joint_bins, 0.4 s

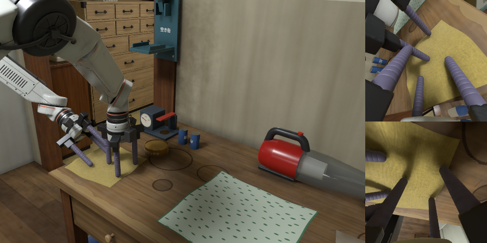R joints 115 7 26 73 -20 -59 -21, 710 -134 14, 0 -2 -100, 92 -38 1, 80. L joints 103 16 35 77 53 -42 36, 699 -57 33, 11 -86 -49, -89 14 -43, 80. Torso joints 679. Camera 163 -762 529, 74 54 -40, 60 -80 4

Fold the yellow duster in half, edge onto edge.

127 123 129 126 130 128 131 176 126 122 130 123 128 130 130 176 128
